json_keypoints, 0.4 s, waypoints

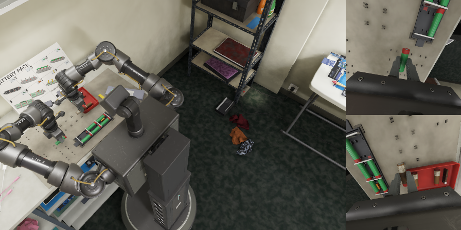R 545 -21 942, 0 0 -100, 100 -7 0, 17. L 483 177 943, 0 1 -100, -100 3 0, 17. Base. Camera -391 322 2172, 33 -43 -84, -79 -61 0
{"right": {"points": [545.1, -20.0, 1062.0, 526.3, -19.2, 942.1, 563.4, -21.9, 942.0]}, "left": {"points": [482.8, 175.8, 1062.7, 463.9, 177.4, 942.8, 501.1, 176.2, 942.7]}, "base": [0.0, 0.0, 0.000]}

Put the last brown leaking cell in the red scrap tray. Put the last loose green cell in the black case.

{"right": {"points": [606.2, -80.8, 1050.2, 589.7, -79.9, 930.3, 621.9, -83.4, 930.2]}, "left": {"points": [456.4, 87.3, 1058.6, 439.6, 88.3, 938.7, 472.2, 87.3, 938.6]}, "base": [0.1, 0.0, 0.000]}
